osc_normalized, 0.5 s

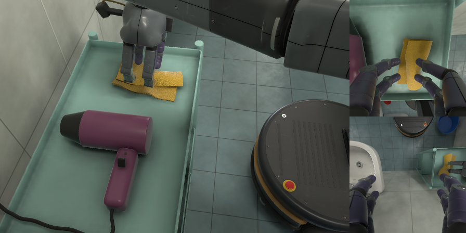R 680 -91 1123, 0 0 -100, 0 100 0, 151, tips 22 -87 176, 22 87 176, -22 87 176, -22 -87 176. L 681 220 862, 10 0 -99, -5 -100 0, 35, tips 22 27 176, 22 -27 176, -22 -27 176, -22 27 176. Camera 538 698 1356, 9 -58 -81, -99 -15 -1

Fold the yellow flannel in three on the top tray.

[0.000, -0.001, 0.000, 0.000, 0.000, 0.000, -1.00, 0.000, 0.000, 0.000, 0.000, 0.000, 0.000, 0.000, 0.000, 0.000, 0.000, 0.000, 0.000, 0.007, 0.005, 0.005, -0.003, 0.141, -0.022, 0.53, 0.000, 0.000, 0.000, 0.000, 0.000, 0.000, 0.000, 0.000, 0.000, 0.000, 0.000, 0.000]
